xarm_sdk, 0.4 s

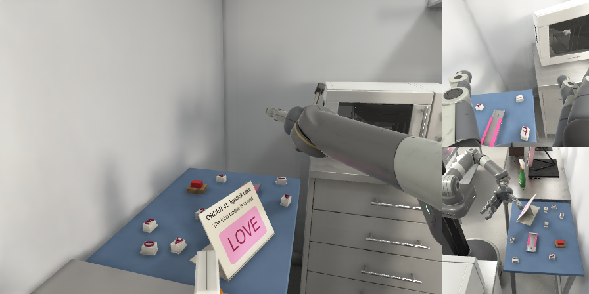R 450 -129 266, 26 -95 -16, -93 -20 -31, 152, tips 0 -93 176, 30 123 159, 0 90 178, -30 123 159. Base. Camera 323 711 454, 39 -87 -30, -91 -41 -2
arm.set_servo_cartesian([449.6, -128.7, 265.9, -117.5, -69.9, -138.7])
arm.set_gripper_position(850)
arm.move_thumb(0.0, -92.6, 175.9)
arm.move_index(30.3, 122.5, 159.0)
arm.move_middle(0.0, 90.2, 178.2)
arm.move_ring(-30.3, 122.5, 159.0)
base.move(0.0, 0.0, 0.0)

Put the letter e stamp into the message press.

arm.set_servo_cartesian([447.6, -130.0, 265.9, -117.4, -69.8, -138.9])
arm.move_thumb(0.0, -92.3, 176.1)
arm.move_index(30.3, 125.1, 156.4)
arm.move_ring(-30.3, 125.1, 156.4)
base.move(23.5, 0.6, 3.3)
